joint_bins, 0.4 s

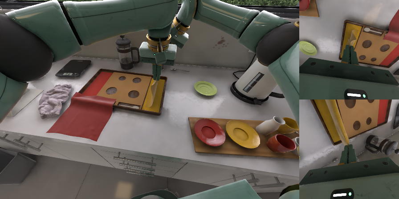R joints 110 31 -91 59 -100 90 -153, 680 -195 204, 25 35 -90, 37 83 42, 2. L joints 116 -11 -93 60 138 -108 81, 512 -118 195, 8 -3 -100, 41 91 0, 2. Torso joints 271. Base. Head -12 48. Camera 171 -17 454, 65 -14 -74, -21 -98 0

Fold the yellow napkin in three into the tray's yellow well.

121 128 128 130 127 121 131 4 121 131 125 135 119 136 128 0 128 128 128 128 128 128
